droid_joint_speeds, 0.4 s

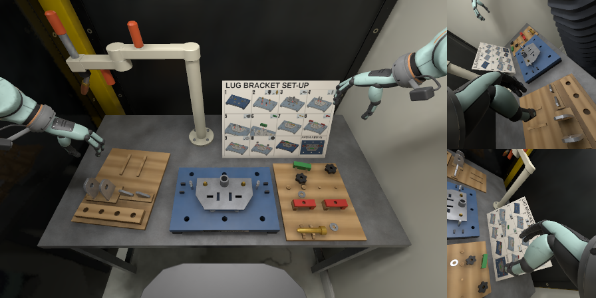R joints 48 80 -35 103 116 -74 12, 481 -315 353, -1 0 -100, 76 65 -1, 60, tips 13 3 104, 18 76 105, 3 76 105. L joints 53 87 -63 95 144 -70 -50, 421 367 247, -2 7 -100, -23 97 8, 37, tips 13 -13 104, 20 -63 105, 5 -63 105. Torso joints 364. Base. Head 0 50. Camera 83 0 689, 62 0 -78, 0 -100 0

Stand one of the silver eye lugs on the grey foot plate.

[0.00, 0.00, 0.00, 0.00, 0.00, 0.00, 0.00, 0.25, 0.000, 0.000, 0.000, 0.000, 0.000, 0.000, 0.000, 0.000, 0.000, -0.31, -0.47, 0.08, -1.14, 0.52, -0.84, -1.18, 0.67, 0.000, -0.012, 0.000, 0.000, 0.006, 0.000, 0.000, 0.009, 0.000, 0.000, 0.000, 0.000, 0.000, 0.00, 0.00]
